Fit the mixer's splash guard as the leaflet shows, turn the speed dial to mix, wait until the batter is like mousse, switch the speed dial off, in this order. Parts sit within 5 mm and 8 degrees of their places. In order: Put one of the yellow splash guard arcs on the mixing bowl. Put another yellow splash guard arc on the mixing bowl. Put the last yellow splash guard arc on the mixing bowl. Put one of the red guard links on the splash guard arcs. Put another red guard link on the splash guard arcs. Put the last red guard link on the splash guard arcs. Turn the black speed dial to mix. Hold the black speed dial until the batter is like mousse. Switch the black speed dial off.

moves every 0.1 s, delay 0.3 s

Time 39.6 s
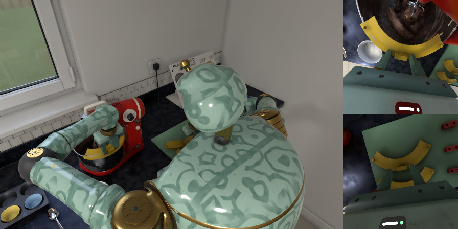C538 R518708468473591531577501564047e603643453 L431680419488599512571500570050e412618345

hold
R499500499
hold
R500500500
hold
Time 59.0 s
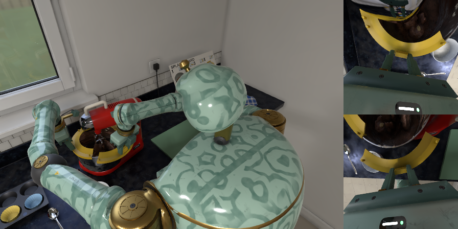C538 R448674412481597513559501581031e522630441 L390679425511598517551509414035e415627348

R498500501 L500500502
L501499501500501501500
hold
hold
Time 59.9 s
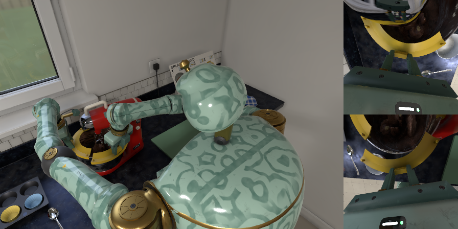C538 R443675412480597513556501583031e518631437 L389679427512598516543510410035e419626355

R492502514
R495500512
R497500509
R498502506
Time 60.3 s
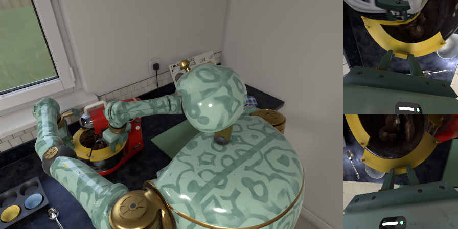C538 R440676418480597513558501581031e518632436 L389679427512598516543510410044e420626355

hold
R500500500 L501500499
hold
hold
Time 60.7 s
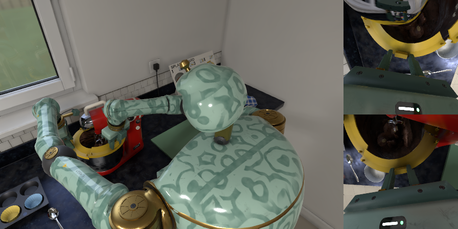C538 R438676422480597514558501581031e517632435 L389679427512598516543510410044e420626355

hold
R499501500
R498502501
R498502501
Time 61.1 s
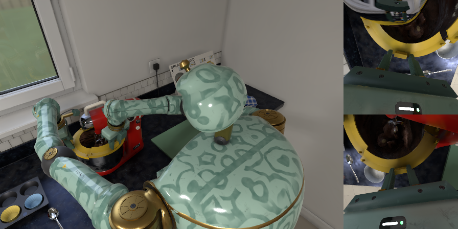C538 R438677422480597514558500581031e517632435 L389679427512598516543510410044e419626355

R498501501
R499501501
R499502501
R500503501
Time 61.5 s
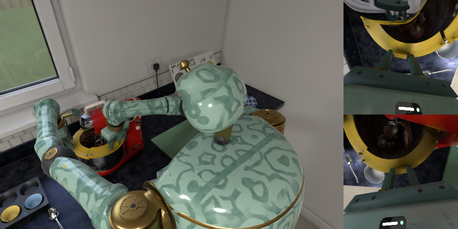C538 R437677422480597514558500581031e517632435 L389679427512598516543510410044e419626355

R500504500
R501504500
R501504499
hold
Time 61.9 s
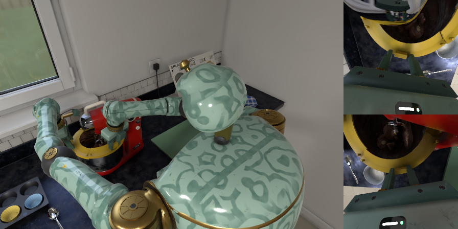C538 R437679423480597514558500581031e517633434 L389679427512598516543510410044e419626355

R500501500
hold
hold
hold
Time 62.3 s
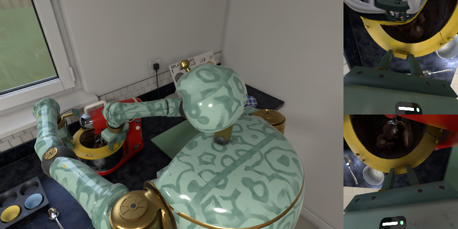C538 R437680423480597514558500581031e517634434 L389679427512598516543510410044e419626355

R500500500
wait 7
R500500500500500500515 L500499500500500500505
R500500500500500500513
L500499500500500500497
R501499499
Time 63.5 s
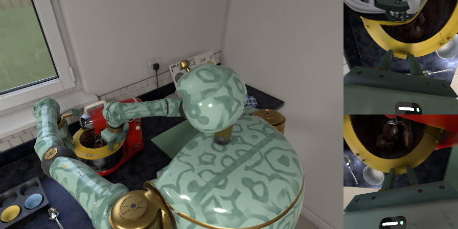C538 R437680423480597514558500581031e517634434 L389679427512598516543510410044e419626355

hold
hold
L501500500
hold
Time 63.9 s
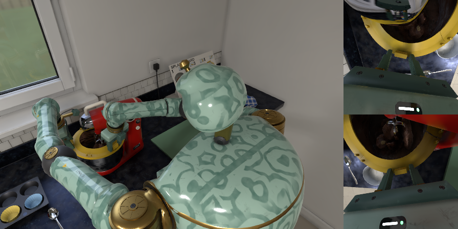C538 R437680423480597514558500581044e517634434 L389679427512598516543509410046e420626355

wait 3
R503494497500500500505 L500493499
R508488495 L499487499
R518483491 L499483499501499500500
R529483490500501500500 L501485499
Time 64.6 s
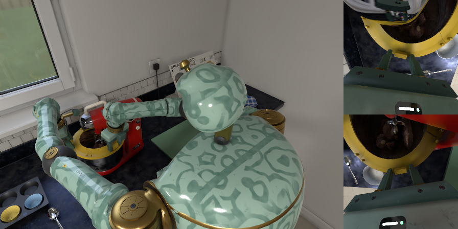C538 R437680423480597514558500581044e517634434 L389679427512598516543509410046e420626355

R542494501500502500500 L505490494500494500500
R551507516501502500500 L508495489500487500500
R554518528501503501500 L511499483499481500500
R552522534501504501500 L515500481499477499500
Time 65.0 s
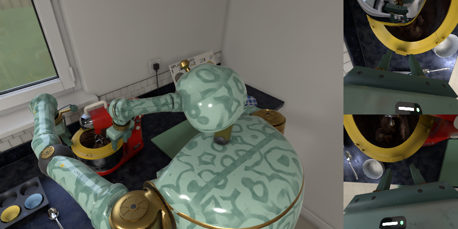C538 R446674419479597514559501581049e521631439 L389673427511598517544510411046e419624354

R551524536501504501500 L517500480499475499500
R550523536501503501500 L518499481499474498500
R550524536501503501500 L520499483499474497500
R551525537502504501500e561518507 L521499486499475497500
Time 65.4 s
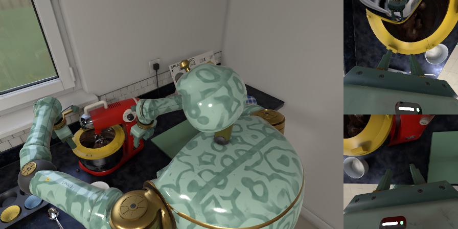C538 R467681431478596517563501578049e541635453 L394672420506598519568510427046e411626341

R552525538502504501500 L523500487498475497500e495491486
R552522539502504501500 L524500489498475497500
R553520540502504501500 L523500492499477497500
R554518539502504502500 L519499494499481497500
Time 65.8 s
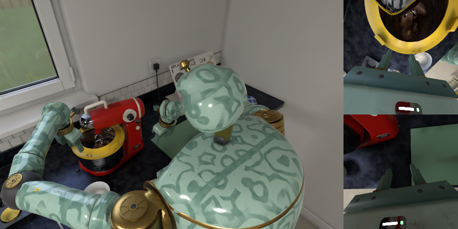C538 R488691447477595520566501575049e566642459 L401672414502598519590507456046e407625331

R556515536502503502500 L514499496500486498500
R558511534502503502500 L509501498500491499500
R560509530502504501500 L506509499500496499500
R561508526502504501500 L503515500
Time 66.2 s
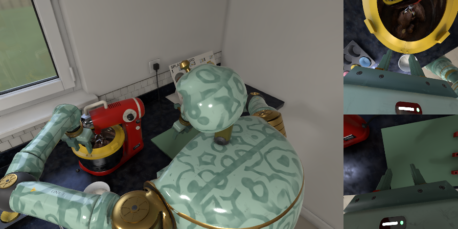C538 R510699464475594524570501571049e592644457 L409672411499598518599503486046e406621328

R562507524502504502500 L501516500
R561508524502504502500 L500513500500500500500
R554511522502503501500 L500509500
R543515518501502501500 L499504500
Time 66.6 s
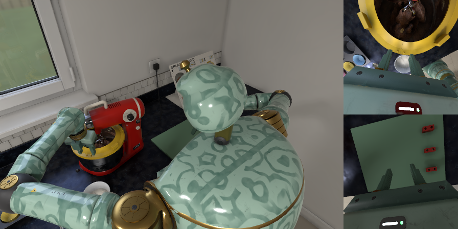C538 R536703476475593527574500568049e616636449 L411676411499598518600502492046e406622327

R526519511 L499502500
R512520505500501500500
R503514501 L500500500
R501505500
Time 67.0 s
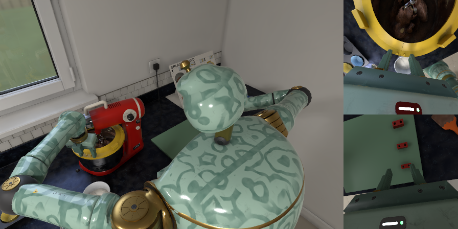C538 R556709484474592530576501565049e629626441 L411680411499598518600502492046e406625328

hold
hold
R498505503501500500500 L500499500500500500480
R496511507
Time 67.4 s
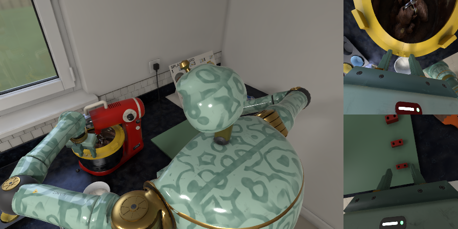C538 R558714485474592530577501564049e629627441 L411680411499598518600502492046e406625328

R496515506
R498516502
R500513500 L502500499500498500500
R500508500 L504500498500496500500
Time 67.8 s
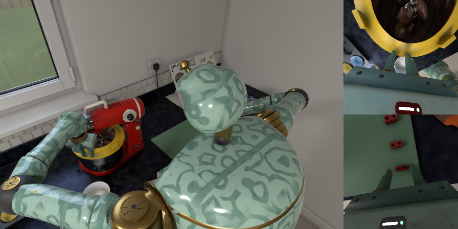C538 R557717487474591531577500564049e628629442 L411680411499598518600502492026e406625328

R500504500 L507500499500494499500
L509500499500491499500
L513500500500488499500
L515500501500484499500
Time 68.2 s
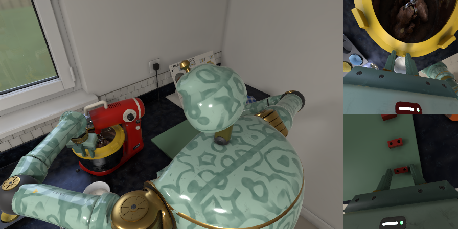C538 R557721487474591531577500564049e626632443 L412680411499598518600502495026e406624328

L519500502500480498500
L522500504500477498500
L524500507500475499500
L525500510500474500500
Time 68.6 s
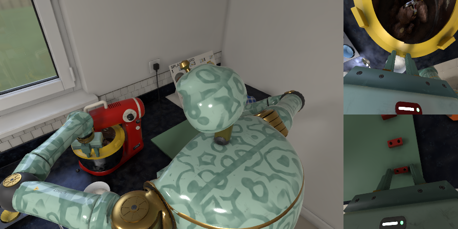C538 R557722487474591531577500564049e626633443 L417680411497598518599501516026e406623329

L525500512500473500500
L523500514500473500500
L519499515500475500500
L515498514500479500500
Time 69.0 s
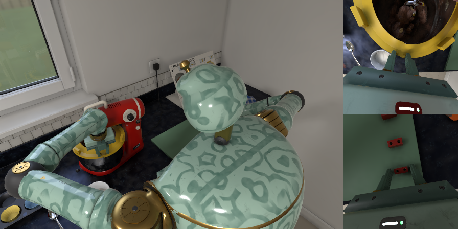C538 R557722487474591531577500564049e626633443 L426680414491598516587500550026e408620335

L512499512501483499500
L508500510501487500500
L505500507500491500500
L503499504500495500500
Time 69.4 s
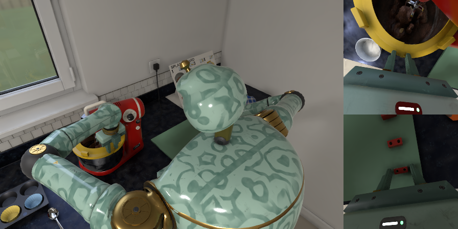C538 R557722487474591531577500564049e626633443 L433680419487598512567500574026e413616346

hold
hold
hold
R500499500500500500460 L500500499500500500518
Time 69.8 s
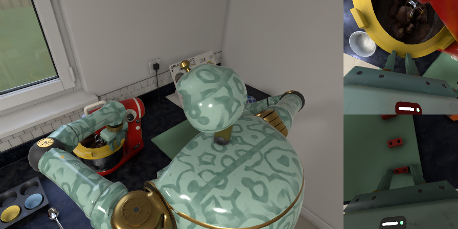C538 R557722487474591531577500564049e626633443 L436680423486598510556499583026e416615351

R500499500500500500460
R500500500500500500462
hold
hold
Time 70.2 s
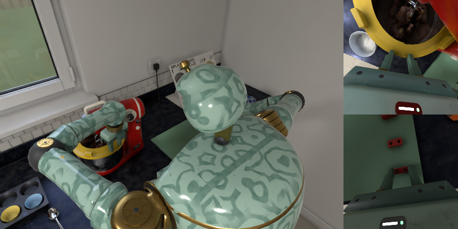C538 R557722487474591531577500564035e626633443 L436680422486598510556499583044e416615351

hold
R500493499 L500492500
R500485499 L500485500500500500505
R499474499 L500482500
R496468498 L500485499500501500497
R481468490500499500500 L496490495500507500500
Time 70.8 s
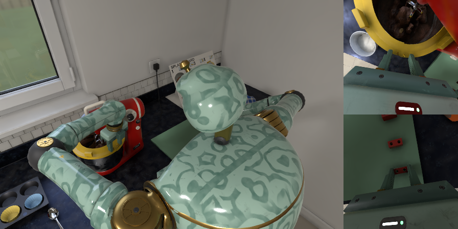C538 R557720487474591531577500564035e626632443 L436678423486598510556499583044e416615351

R464473481500498500500 L490495489500515500500
R448481475500497500500 L484499483500522500500
R440488473500497500500e466524521 L480501481500527500500
R436492471500497500500 L477500482500530500500
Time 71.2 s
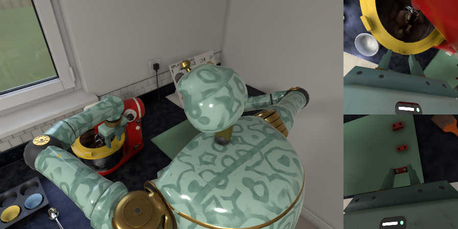C538 R552708485474591531576500565035e628628442 L435673421486598511561499579046e416611350

R437492471500497500500 L476499485499530500500
R439492468500496500500 L474498489499530500500
R442490466500496500500 L473499491500530501500
R445484464500496501500 L471500493500530502500
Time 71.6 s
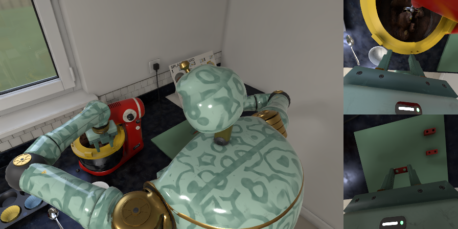C538 R527703473472591530573500568035e615637450 L426673415492598516587499549046e409616338

R448478462500496501500 L469500496500529502500
R450475460500495500500 L470500500500529503500
R450474460500495500500 L471500503500530503500
R450473461500495500500 L472500506501530504500
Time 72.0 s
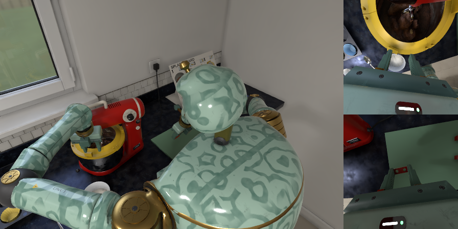C538 R503697459470591528569500572035e593646456 L415673412498598518600501508046e406620330

R450473462499495500500 L472500508501530504500
R450473463500496500500 L474499511502530503500
R450473462500496500500 L476498514502530503500
R450474460500495500500 L478497518502530503500
